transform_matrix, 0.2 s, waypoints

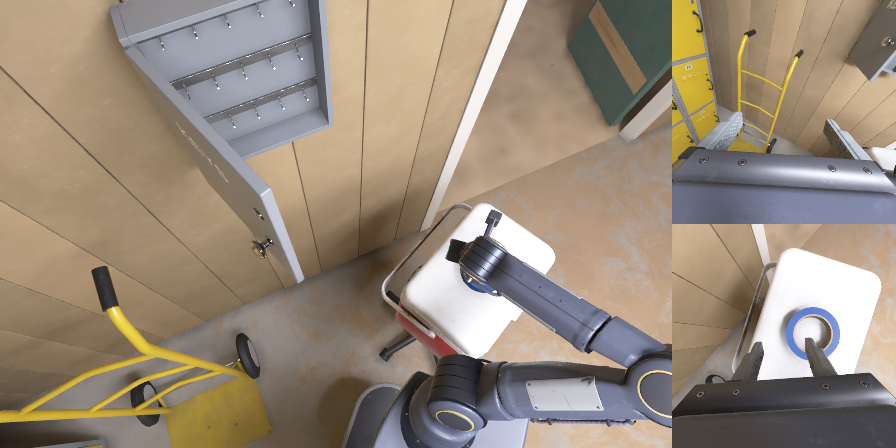R 103 -507 1022, -1 -39 -92, -100 -3 3, 55. L 216 255 1258, 82 -44 -35, -40 -90 18, 110. Camera 242 -100 1970, 18 -36 -92, -93 -36 -4
right matrix: 0.036 -0.999 -0.014 0.103 -0.919 -0.028 -0.394 -0.507 0.393 0.027 -0.919 1.022; gripper: 0.055
left matrix: 0.396 -0.405 0.824 0.216 0.002 -0.897 -0.442 0.255 0.918 0.177 -0.354 1.258; gripper: 0.110

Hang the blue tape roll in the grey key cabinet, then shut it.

right matrix: -0.047 -0.999 -0.016 0.091 -0.944 0.050 -0.326 -0.521 0.326 0.000 -0.945 0.983
left matrix: 0.397 -0.405 0.824 0.217 0.002 -0.897 -0.441 0.254 0.918 0.177 -0.355 1.258
